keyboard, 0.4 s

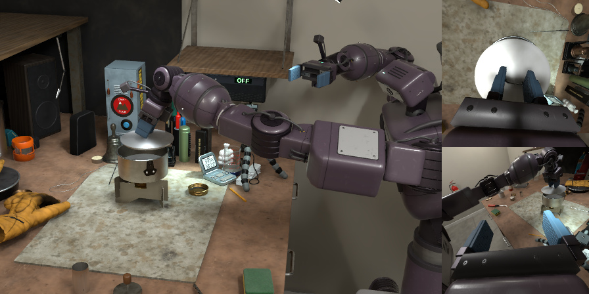R 272 451 1686, -66 7 -74, -75 1 67, 94. L -203 571 1521, -42 90 10, 22 0 97, 33. Camera 805, 1 38 93, 100 -3 0

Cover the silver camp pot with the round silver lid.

L> a9 f27 w4 x33
